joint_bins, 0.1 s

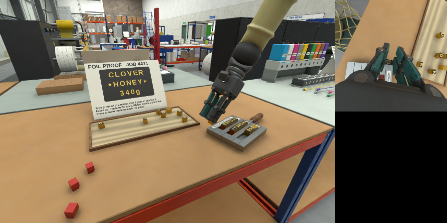R joints 146 33 -13 128 31 -25 39, 532 -315 959, 8 54 -83, 99 -13 1, 20. Torso joints 707. Base. Camera 225 105 1210, 72 -55 -43, -61 -80 0

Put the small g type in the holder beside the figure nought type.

132 130 119 129 122 123 122 33 128 128 128 128
